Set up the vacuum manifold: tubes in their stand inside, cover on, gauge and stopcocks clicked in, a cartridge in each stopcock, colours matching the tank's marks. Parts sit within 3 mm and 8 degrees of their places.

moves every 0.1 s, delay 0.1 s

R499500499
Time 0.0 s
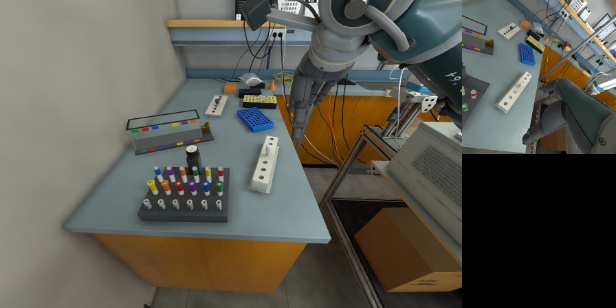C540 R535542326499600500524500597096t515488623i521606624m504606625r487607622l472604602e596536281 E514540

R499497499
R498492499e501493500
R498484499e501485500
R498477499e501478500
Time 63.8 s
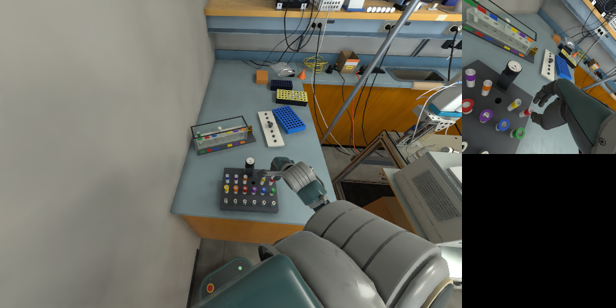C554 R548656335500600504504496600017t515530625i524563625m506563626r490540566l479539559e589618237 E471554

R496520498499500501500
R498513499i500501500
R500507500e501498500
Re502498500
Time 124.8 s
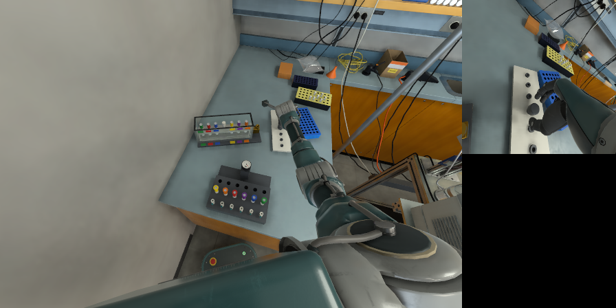C559 R572670401502600503557496582041t515519624i524575625m506575625r490541566l478539560e563614296 E487558

R499507499
R499502498
hold
hold
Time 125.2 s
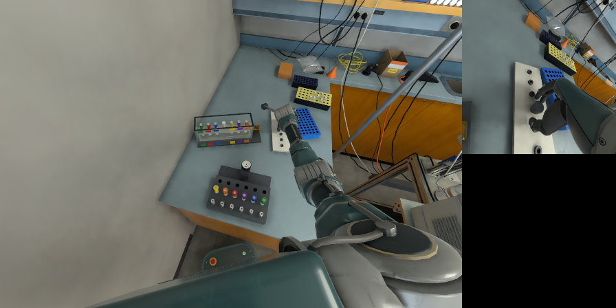C559 R572674401502600503558497582041t515519624i524575625m506575625r490541566l478539560e562614296 E487558

hold
Rt501506500i497493500m498492500
R499499499t501512501i498494501m497493501
Rt502517500i499487498m499488496
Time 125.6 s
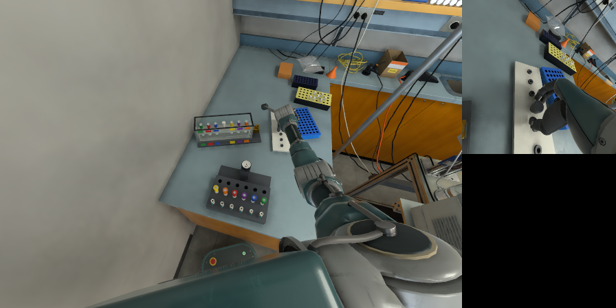C559 R572674401502600503558496582031t515524624i522570626m504570626r490541566l478539560e562614296 E487558

Rt502518498i500487497m500488495
Rt503521496i500488497m501488495
Rt503525492i499488496m501489494
Rt501525492i499488496m501489494
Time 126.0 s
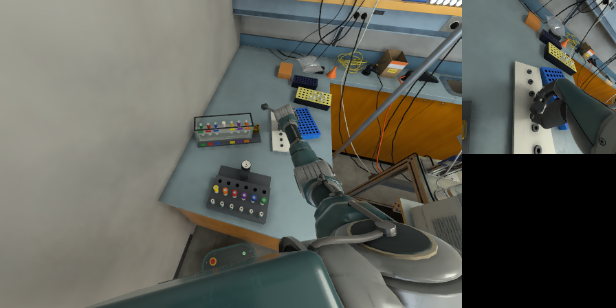C559 R572674401502600503558497582019t516530626i523566625m504563623r490541566l478539560e561614296 E487558

Rt500526492
hold
Ri498487496
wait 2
R500491499
R500481498
R500473499501499499500
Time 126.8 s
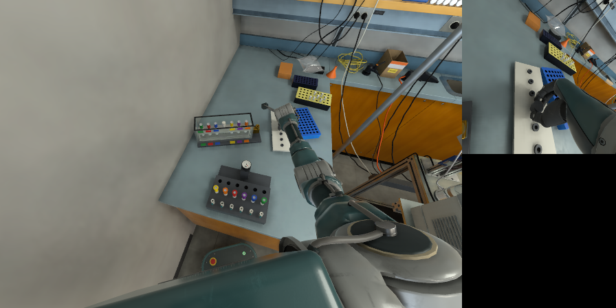C559 R572671401502600502558497582019t516531626i523567625m504563622r490541566l478539560e562614295 E487558

R498469498501497500500
R495464498501492500500
R492461498500487500500
R487464497500483500500
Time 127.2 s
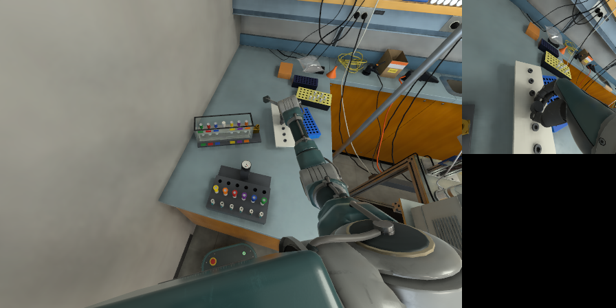C559 R571660401502600503551496586019t516531626i523567625m504563622r490541566l478539560e565614294 E487558

R483468497500482500500e515494499
R478474496500481500500
R477477496500481500500
R475482496500481500500
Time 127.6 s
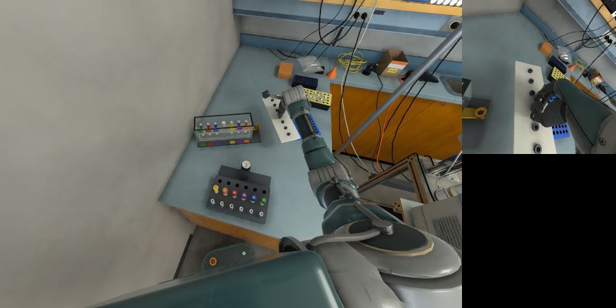C559 R563649400502600503527496596019t516531626i523567625m504563622r490541566l478539560e571612293 E487558

R476485496500481500500
R475488496500481500500
R476489496500482500500
R476490496501482500500
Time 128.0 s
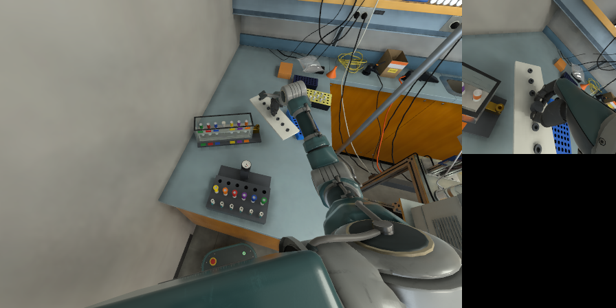C559 R553644399501600503501497600019t516531626i523567625m504563622r490541566l478539560e573611293 E487558

R476491496501481501500
R475493495500481501500
R475494496500481500500
R475495496500482500500
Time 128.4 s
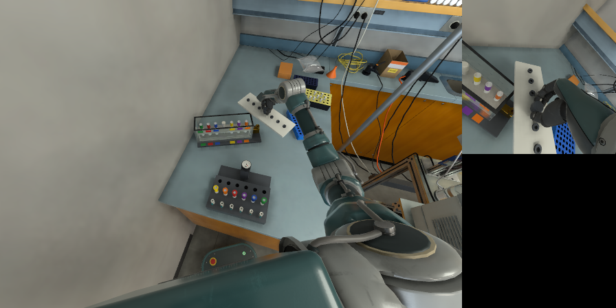C559 R544641398500600504474496597019t516531626i523567625m504563622r490541566l478539560e574610294 E487558

R475495496500482500500
R475495496500481500500
R475495496500481500500
R474497495500481500500
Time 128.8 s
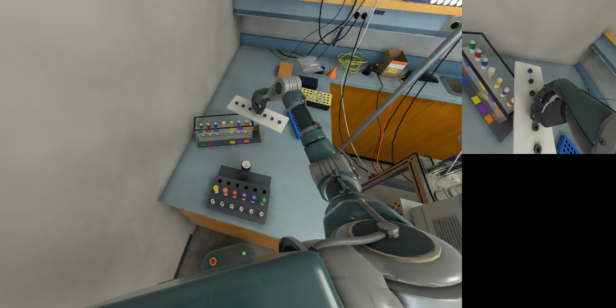C559 R534640397499600503449497586019t516531626i523567625m504563622r490541566l478539560e572608297 E487558

R473497495501481500500
R471498495500481500500
R471498496500482500500
R469499495500482500500
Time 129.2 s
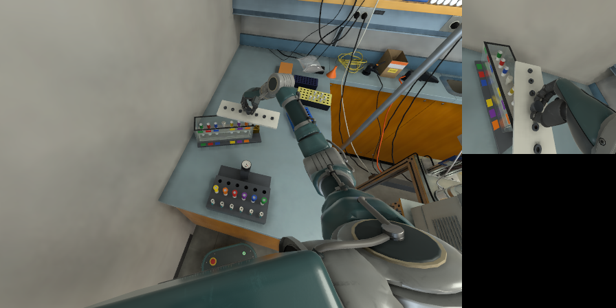C559 R523639395498600503428497570019t516531626i523567625m504563622r490541566l478539560e568606301 E487558

R467500494500481500500
R463500494500481500500
R460501494500483500500
R461501494500488500500
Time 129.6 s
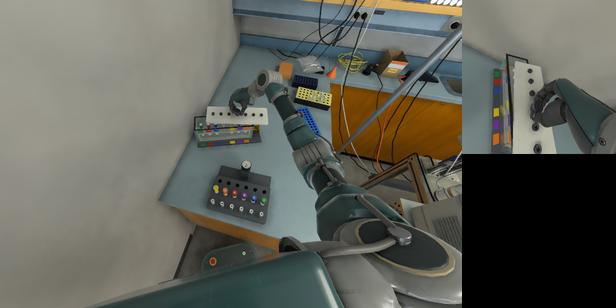C559 R507641394498600502411497546019t516531626i523567625m504563622r490541566l478539560e558603307 E487558

R467501495500494500500
R476500495
R484499496501500501500
R489499497
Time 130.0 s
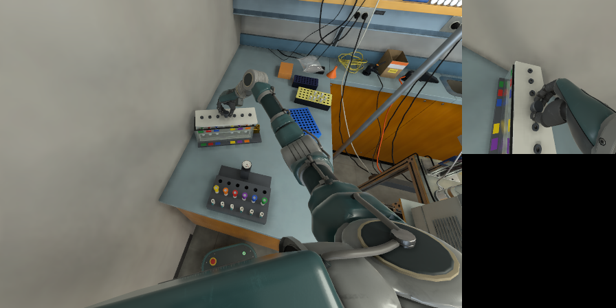C559 R497641392498600501409497541019t516531626i523567625m504563622r490541566l478539560e553602309 E487558

R493500498
R495499498500500500500
hold
R498498498
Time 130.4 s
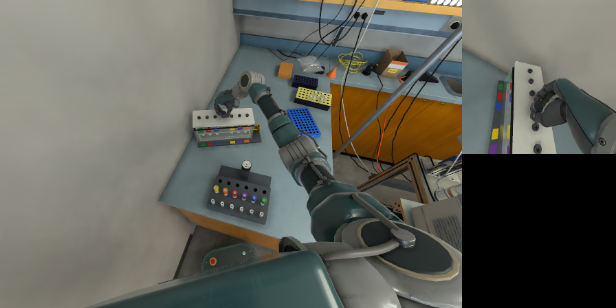C559 R495642392497600502409496541019t516531626i523567625m504563622r490541566l478539560e551603309 E487558

hold
hold
hold
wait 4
R499501502494500497500
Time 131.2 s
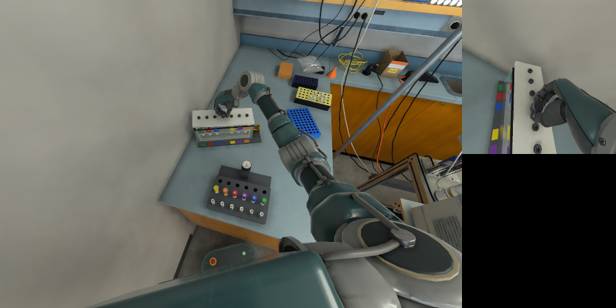C559 R494642392497600502409496541019t516531626i523567625m504563622r490541566l478539560e551603309 E487558

R498504504488500495500
R497505504490500496500
R498506500
R501506497
